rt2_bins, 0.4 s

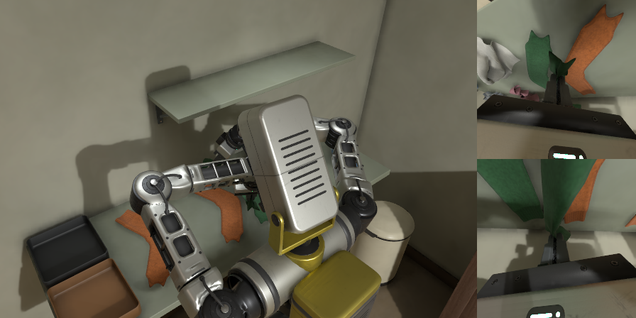R 563 -169 102, 51 20 -84, -36 93 1, 3. L 353 -136 102, 38 -25 -89, 56 83 0, 4. Base. Camera -303 468 917, 61 -52 -60, -65 -76 0

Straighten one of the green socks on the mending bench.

0 126 83 128 128 128 128 255 126 83 128 128 128 128 255 128 128 128
